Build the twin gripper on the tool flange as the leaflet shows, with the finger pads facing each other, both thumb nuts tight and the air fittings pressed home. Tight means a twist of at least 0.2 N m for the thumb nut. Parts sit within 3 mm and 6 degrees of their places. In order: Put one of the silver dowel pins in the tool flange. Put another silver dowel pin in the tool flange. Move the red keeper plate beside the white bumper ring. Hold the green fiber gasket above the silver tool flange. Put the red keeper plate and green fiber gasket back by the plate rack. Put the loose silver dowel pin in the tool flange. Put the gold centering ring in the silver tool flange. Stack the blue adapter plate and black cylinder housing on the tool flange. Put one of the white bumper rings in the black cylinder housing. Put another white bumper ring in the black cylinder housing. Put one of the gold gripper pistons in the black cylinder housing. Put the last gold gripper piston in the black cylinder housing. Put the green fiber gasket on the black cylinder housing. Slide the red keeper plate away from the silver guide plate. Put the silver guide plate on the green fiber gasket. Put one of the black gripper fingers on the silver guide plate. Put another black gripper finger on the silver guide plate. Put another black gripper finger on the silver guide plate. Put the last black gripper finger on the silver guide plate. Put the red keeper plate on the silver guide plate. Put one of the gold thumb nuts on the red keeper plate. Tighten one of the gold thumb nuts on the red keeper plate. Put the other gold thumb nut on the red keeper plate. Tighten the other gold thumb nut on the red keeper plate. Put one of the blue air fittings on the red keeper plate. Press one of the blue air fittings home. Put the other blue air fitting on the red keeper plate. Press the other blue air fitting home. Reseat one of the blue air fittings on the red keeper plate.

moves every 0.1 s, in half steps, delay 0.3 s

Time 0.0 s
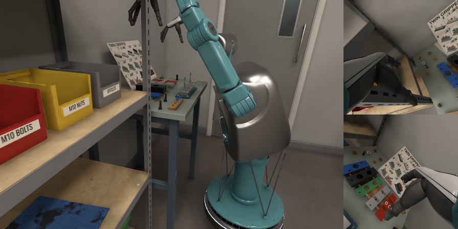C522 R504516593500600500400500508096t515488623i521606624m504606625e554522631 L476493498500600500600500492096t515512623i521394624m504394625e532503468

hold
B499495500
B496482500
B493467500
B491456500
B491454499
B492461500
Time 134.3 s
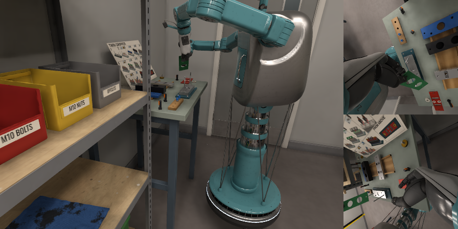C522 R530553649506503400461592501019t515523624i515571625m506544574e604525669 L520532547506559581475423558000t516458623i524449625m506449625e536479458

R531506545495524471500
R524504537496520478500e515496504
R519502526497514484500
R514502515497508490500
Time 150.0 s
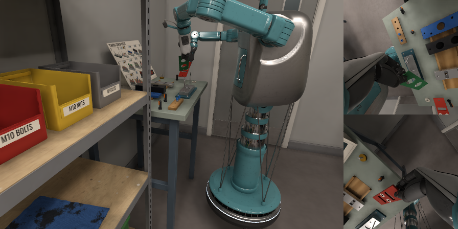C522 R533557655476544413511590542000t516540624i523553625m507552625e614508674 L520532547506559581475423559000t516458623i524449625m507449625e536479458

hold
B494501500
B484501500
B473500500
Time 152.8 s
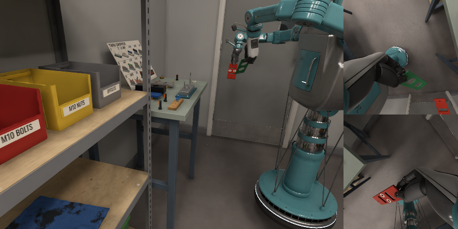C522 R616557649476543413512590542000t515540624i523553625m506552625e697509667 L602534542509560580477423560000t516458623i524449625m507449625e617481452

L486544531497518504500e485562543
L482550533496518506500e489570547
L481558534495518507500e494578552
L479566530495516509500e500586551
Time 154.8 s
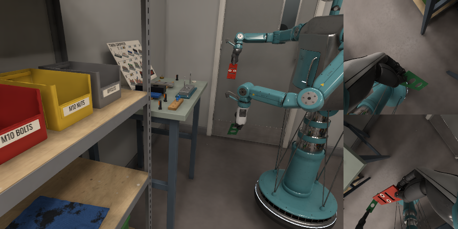C522 R616557649476543413511590542000t515540624i523553625m506552625e697509667 L599623526509574567504433574000t516458623i524450625m507449624e650564469

L553558444e571516481
L549548450497500504500e563512483
L544540459e556508487
L537532467499500503500
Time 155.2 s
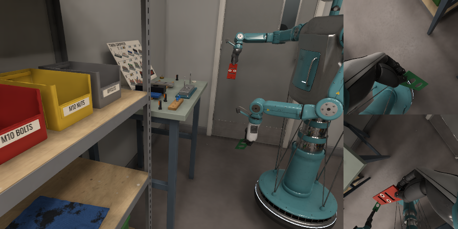C522 R616557649476543413511590542000t515540624i523553625m506552625e697509667 L610639513506575565505434575000t516458623i524450625m507449624e668571464

L529524473e534502492
L521518479498500501500
L513510489
L506504495
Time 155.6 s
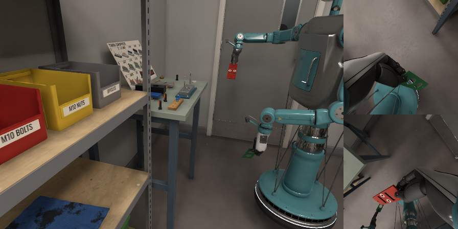C522 R616557649476543413511590542000t515540624i523553625m506552625e697509667 L619647504505576565506435576000t516458623i524450625m507449624e680573460

hold
hold
hold
hold
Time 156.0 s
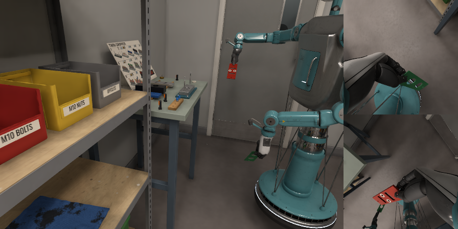C522 R616557649476543413511590542000t515540624i523553625m506552625e697509667 L622649502505577564506436576000t516458623i524450625m507449624e684573459

L501500502
hold
L501500502
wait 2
R500508491502500499500
R502520481504498500500
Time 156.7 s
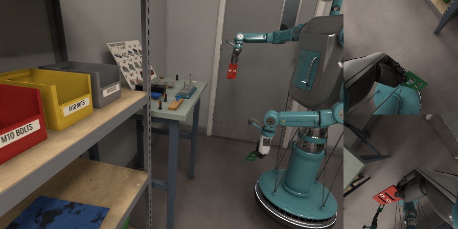C522 R616557649476543413511590542000t515540624i523553625m506552625e697509667 L622649502505577564506436576000t516458623i524450625m507449624e684573460

R505532469504498500500
R506538462506498499500
R504542458508498498500
R504544458508498498500
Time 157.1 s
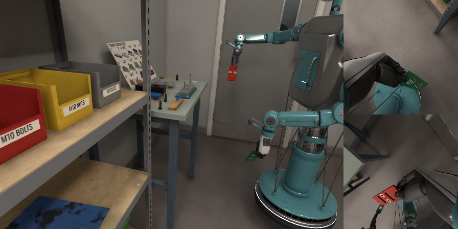C522 R616560646477545414511589544000t515540624i523553625m506552625e697509667 L622649502505577564506436576000t516458623i524450625m507449624e684573460

R504544458508498498500
R505542460508498498500
R505542460508496498500
R505542460508496498500
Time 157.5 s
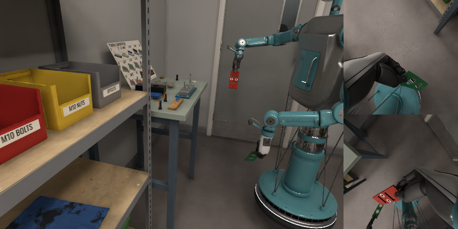C522 R617570637479551416512586549000t515540624i523553625m506552625e698512666 L622649502505577564506436576000t516458623i524450625m507449624e684573460

R506542457509498500500
R506542457509498500500
R506542457508498498500
R504544458508498498500 Lt508469483i494520490
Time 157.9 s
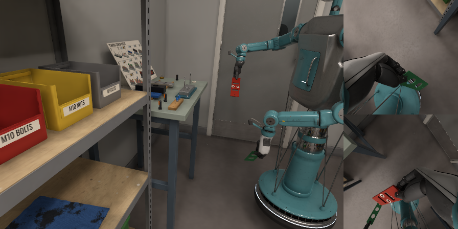C522 R619579628481556420512583555000t514540624i523553625m506552625e697519665 L622649502505577564506436576000t516458623i524450625m507449624e684573460

R504544458508498498500
R506542457508498498500t498530484m499481488
R506542457508498498500
R504542458508496498500
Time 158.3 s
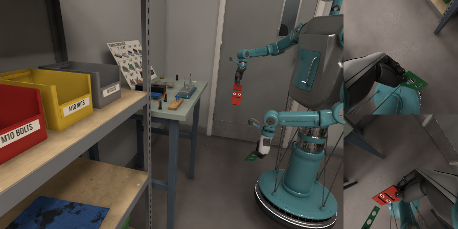C522 R620589619483562423511579561000t514540624i523553625m506552625e695527662 L622649502505577564506436576000t516458623i524449625m507449624e684573460

R504542458508496498500
R504544458508498498500
R506544457508498498500
R506542457509498500500
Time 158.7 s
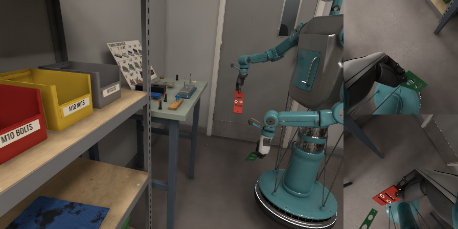C522 R621599610486567427511574566000t514540624i523553625m505552625e692536657 L622649502505577564506436576000t516458623i523449626m507449624e684573460

R506542457509498500500
R506542457508498498500
R504544458508498498500
R505544460508498498500
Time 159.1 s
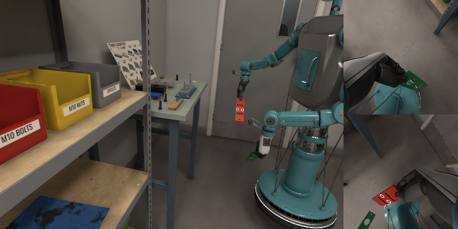C522 R622608601488572431510570571000t514540624i523553625m505552625e689545651 L622649502505577564506436576000t516458623i523449626m507449624e684573460

R507542459508496498500
R507542459508496498500
R504544458508498498500
R504544458508498498500
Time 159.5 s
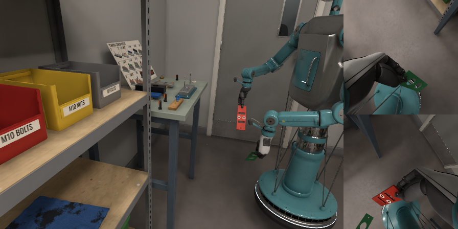C522 R624618592490576436510565575000t514540624i523553625m505552625e687553643 L622649502505577564506436576000t516458623i523449626m507449624e684573460

R506544457509498500500
R505542460511498499500
R504542458508498498500
R504542458508498498500
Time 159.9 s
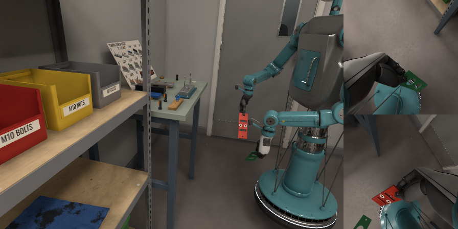C522 R625628583493580441509560580000t514541624i523553625m505552625e684560634 L622649502505577564506436576000t516458623i523449626m507449624e684573460

R506544457508498498500e483518455
R507540459508498498500
R504532467506498499500
R502522477504498500500
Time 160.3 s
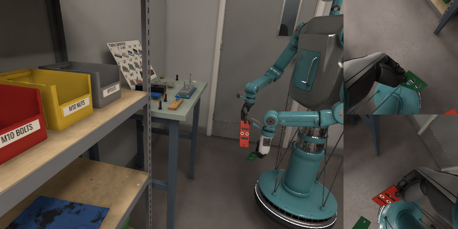C522 R626638574495584446508554584000t514541624i523553625m505552625e681565624 L622649502505577564506436576000t516458623i523449626m507449624e684573460

R501510488
R500502496 Lt507469483i495519490m497514492
hold
R500500500500500500500
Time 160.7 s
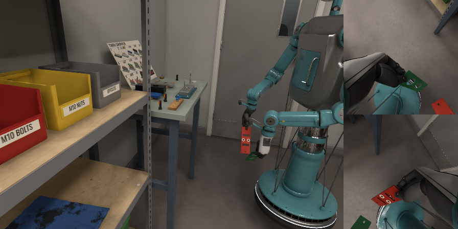C522 R627645567496587450507550586000t514541624i523553625m505552625e679568616 L622649502505577564506436576000t516458623i523449626m507449624e684573460

R503502501
R507508501 L504508500
R513520500 L512520501e499498494
R521532499 L521534501e499498489
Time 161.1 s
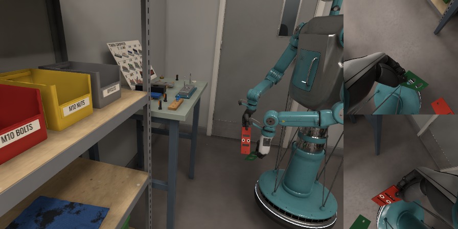C522 R627645567496587450507550586000t514541624i523553625m505552625e679568615 L622649502505577564506436576000t517458623i524450625m508449625e684573460

R528542498 L523542498
R530546499 L526544499
R531546500 L527544500
R531544500 L527546500
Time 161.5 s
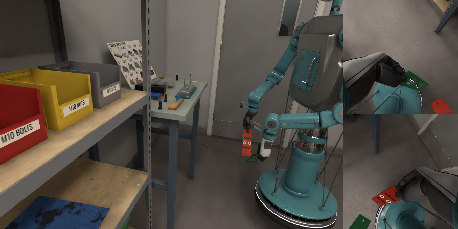C522 R630650567496587450507550586000t514541624i523553625m505552625e680569614 L625654502505577564506436576000t517458623i524450625m508449625e684573459

R529542500 L526546499
R524534499e505502491 L520536499
R520526499 L513524500
R509512500 L507512501
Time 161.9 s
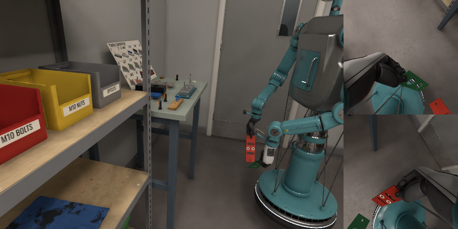C522 R637660567496587450507550586000t514541624i523553625m505552625e684570611 L631664502505576564506436576000t517458623i524450625m508449625e685573461

hold
hold
Rt500530485m499481487
hold
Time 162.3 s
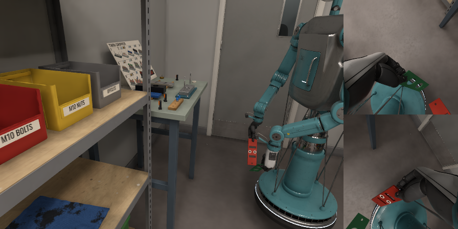C522 R640665567496587450507550586000t514541624i523553625m505552625e685571609 L633669502505577564506436576000t517458623i524450625m508449625e685574463

hold
R499500503
hold
hold
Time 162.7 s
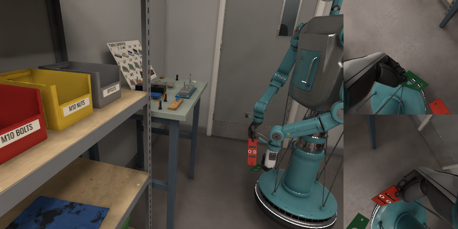C522 R640665567496587450507550586000t514541624i523552625m506553625e685571610 L633669502505577564506436576000t517458623i524450625m508449625e685574463

hold
B501499498
B502496493
L500500500 B505492486
B508488479
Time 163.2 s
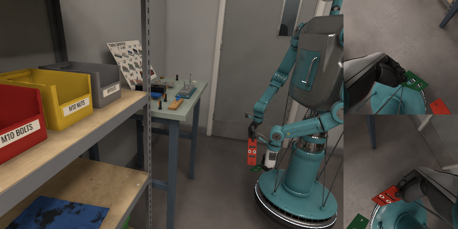C522 R640665567496587450507550586000t514541624i523552625m506553625e685571610 L633669502505577564506436576000t517458623i524450625m508449625e685574463

B510484472
Li494518491m496515491 B513480465
B515476458
B517472452
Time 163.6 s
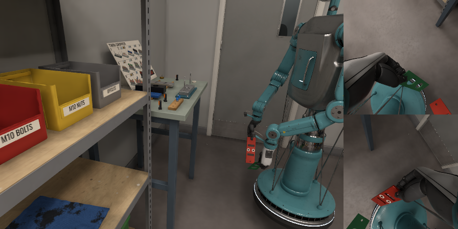C522 R640665573494587450511550586000t514541624i523552625m506553625e686571614 L630669509508577564509436576000t517458623i524450625m508449625e681574467

B518469446
B520466441
B522464436
B523461432
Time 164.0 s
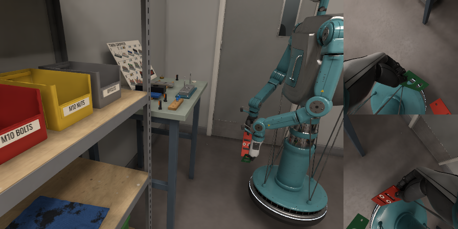C522 R641665593488587452522550584000t514541624i523552625m506553625e692571628 L623669530516577562519436574000t517458623i525450625m508449625e667574483

B524459428
B525457425
B526455423
B526454421
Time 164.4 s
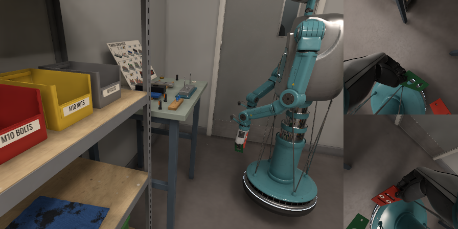C522 R647665623478587455538550578000t514541624i523552625m506553625e704571647 L617669565528577558533436569000t517458623i525450625m508449625e651574509

Rt501530485m498480487 B526453420
B526453419
B527453420
B527454421
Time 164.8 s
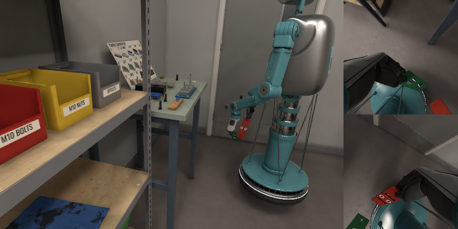C522 R662665657468587461555550567000t514541624i523552625m506553625e723571666 L619669608541577549549436559000t517458623i525450625m508449625e639574546

B526455422
B525456424
B524458427
B523460430
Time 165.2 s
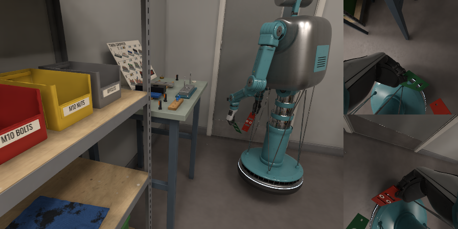C522 R686665687460587471570550550000t514541624i523552625m506553625e747571681 L632669650552577538562436545000t517458623i525450625m508449625e636574585

B522463434
B521465439
B519468444
B517471450
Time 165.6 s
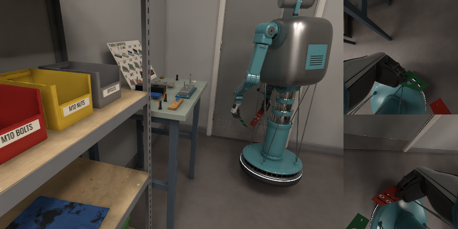C522 R714665709454587481580550533000t514541624i523552625m506553625e772571689 L653669685559577524571436529000t517458623i525450625m508449625e642574621

B515475456
Lt505470483 B514479462
B512483469
B509486476
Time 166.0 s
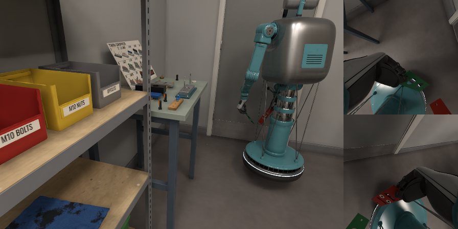C522 R739665721451587489585550518000t514541624i523552625m506553625e793571690 L675669709563577514575436516000t517458623i525450625m508449625e652574647

B506490482
B503494490
B502499497
B503505500
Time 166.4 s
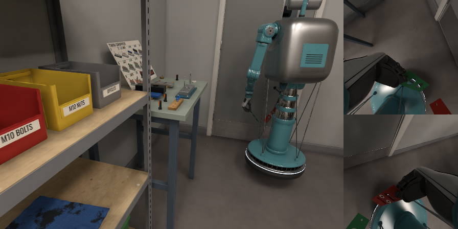C522 R754665726450587494586550509000t514541624i523552625m506553625e804571690 L688669720564577507576436509000t517458623i525450625m508449625e660574661

B507511500
B512518500
B516525500
Rt502530485m498480486 B520531500
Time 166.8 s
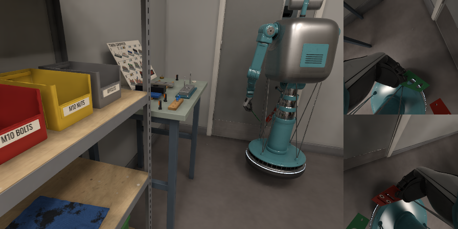C522 R756665727450587495586550508000t514541624i523552625m506553625e805571690 L690669722564577506576436507000t517458623i525450625m508449625e661574664

B524536500
B527541500
B529545500
B532549500
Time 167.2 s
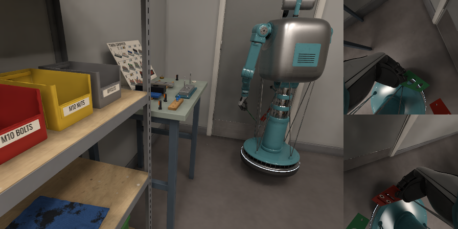C522 R742665733450587495586550508000t514540624i523552625m506552625e789571698 L677669729564577506576436507000t517458623i525450625m508449625e645574672

B534553500
B535555500
B536556500
B537557500
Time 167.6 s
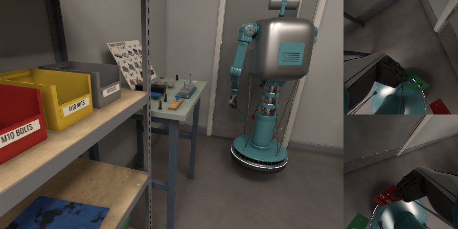C522 R723665743450587495586550508000t515540624i523552625m506552625e773571707 L658669739564577506576436507000t517458623i525450625m508449625e628574681

B537557500
B537556500
B536555500
B534553500
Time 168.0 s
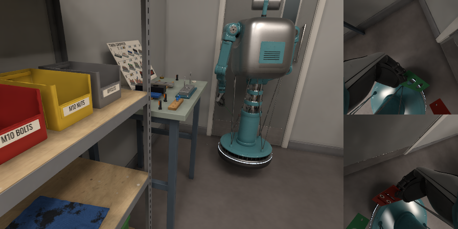C522 R693665759450587495586550508000t515540624i523552625m506552625e739571725 L627669755564577506576436507000t517458623i525450625m508449625e594574698

B531549500
B529545500
B526540500
B523535500
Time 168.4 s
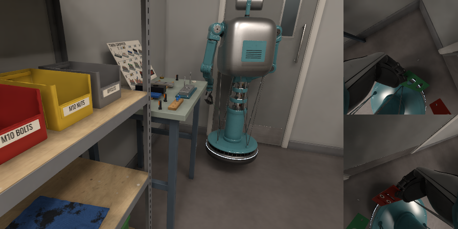C522 R670665771450587495586550508000t515540624i523552625m506552625e719571735 L604669767564577506576436507000t517458623i525450625m508449625e575574709

B519530500
B515524500
B511517500
B507510500
